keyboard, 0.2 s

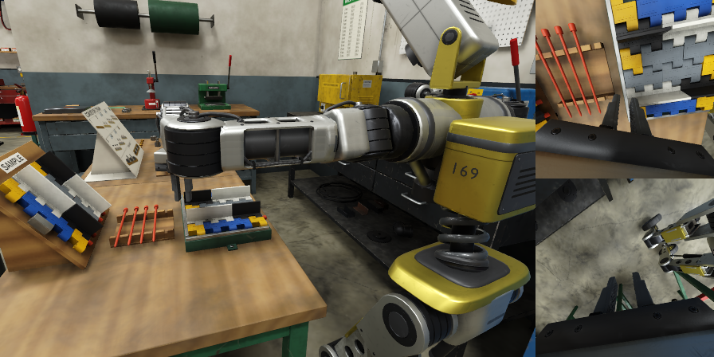R 465 259 941, 0 100 0, 2 0 -100, 28. L -213 306 702, 0 100 0, 100 0 -9, 18. Base. Camera 412, 1 34 94, 100 -2 0

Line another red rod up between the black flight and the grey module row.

L> a27 f1 s3 q8
